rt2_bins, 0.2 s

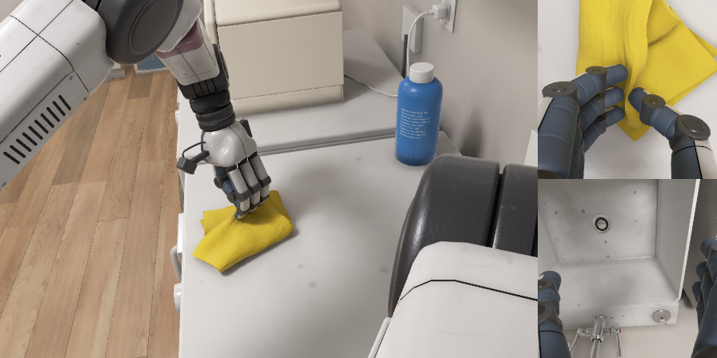R 507 23 547, 0 0 -100, 0 100 0, 126, tips 0 -75 145, 23 74 147, 0 74 147, -23 74 147. L 413 631 351, 15 -19 -97, -63 74 -24, 3, tips 0 10 145, 23 -9 146, 0 -11 147, -23 -9 146. Camera 430 -73 901, 3 81 -58, 99 -11 -9

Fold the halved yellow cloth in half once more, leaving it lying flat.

0 128 128 128 128 128 128 0 128 128 128 128 128 128 128 128 128 128 128 128 134 139 127 116 118 104 255 128 129 128 128 128 128 128 128 128 128 128 128
